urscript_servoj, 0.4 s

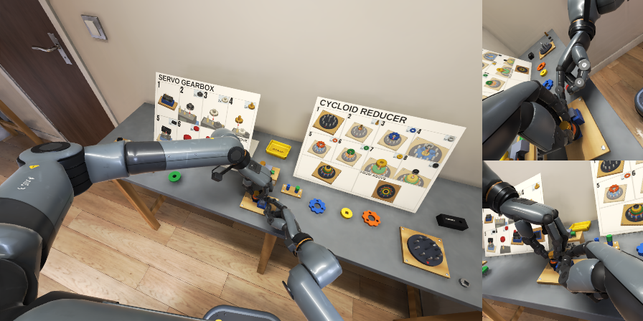R joints -22 22 -39 112 -5 -17 76, 419 -17 39, 20 80 -57, 97 -22 3, 0, tips 35 77 94, 30 110 121, 6 40 65, -13 38 59. L joints 54 46 -72 100 92 -48 -44, 495 11 62, 1 0 -100, 12 99 0, 13, tips 17 -31 123, 25 -60 124, 6 -60 124, -13 -42 57. Torso joints 720. Base. Camera 125 11 671, 63 9 -77, 14 -99 0
servoj([-0.3906, 0.3815, -0.6834, 1.9624, -0.0955, -0.3045, 1.3193]) # right
rq_move(255) # right
set_thumb([0.035, 0.077, 0.094]) # right
set_index([0.030, 0.110, 0.121]) # right
set_middle([0.006, 0.040, 0.065]) # right
set_ring([-0.013, 0.038, 0.059]) # right
servoj([0.9482, 0.7963, -1.2647, 1.7386, 1.6014, -0.8448, -0.7746]) # left
rq_move(221) # left
set_thumb([0.017, -0.031, 0.123]) # left
set_index([0.025, -0.060, 0.124]) # left
set_middle([0.006, -0.060, 0.124]) # left
set_ring([-0.013, -0.042, 0.057]) # left
set_torso([0.720])
set_base([0.000, 0.000, 0.0000])

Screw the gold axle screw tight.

servoj([-0.3773, 0.3929, -0.6901, 1.9588, -0.0754, -0.3331, 1.3294]) # right
set_index([0.030, 0.104, 0.122]) # right
servoj([1.0360, 0.5995, -1.2179, 1.4364, 1.8434, -1.2684, -1.4441]) # left
rq_move(255) # left
set_thumb([0.017, -0.038, 0.122]) # left
set_index([0.025, -0.056, 0.124]) # left
set_middle([0.006, -0.057, 0.123]) # left
set_ring([-0.013, -0.042, 0.058]) # left
set_base([0.000, 0.000, 0.0003])
